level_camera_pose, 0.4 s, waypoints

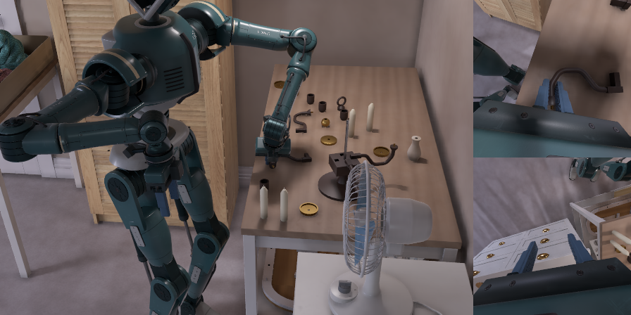R -190 868 1152, 8 100 -2, 22 1 98, 60. L 78 1102 1678, -4 87 49, 100 6 -3, 13. Base. Camera 1940, -2 54 84, 100 3 0
R453717538508600498522501598060 L520775669496587549600506497013 B500500500

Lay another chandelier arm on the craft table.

R453717538508600498522500598060 L520775669496587550600506497034
